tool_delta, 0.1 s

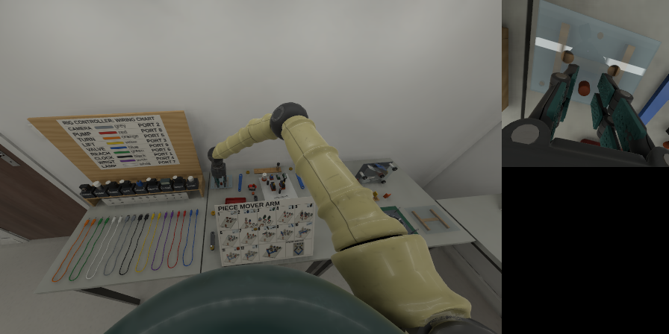R -185 812 673, 0 100 0, 100 0 9, 29. Base. Head -5 45. Camera 846, 0 71 71, 100 0 0

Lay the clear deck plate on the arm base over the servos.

R500498499500500500501 B500500500
